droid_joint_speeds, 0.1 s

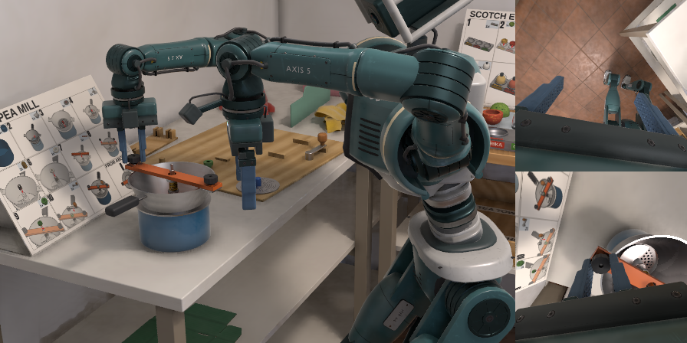R joints 99 24 -92 61 -83 96 124, 585 -170 1025, 0 0 -100, -100 -6 0, 26. L joints -20 127 37 108 127 -90 37, 382 303 1136, 0 0 -100, 0 -100 0, 110. Torso joints 379. Base. Camera 468 1555 1658, -8 -93 -37, -100 9 -3

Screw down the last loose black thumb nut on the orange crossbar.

[0.02, 0.02, -0.04, 0.06, 0.01, -0.05, 1.96, 1.00, 0.00, 0.00, 0.00, 0.00, 0.00, 0.00, 0.00, 0.00, 0.000, 0.000, 0.000, 0.00]
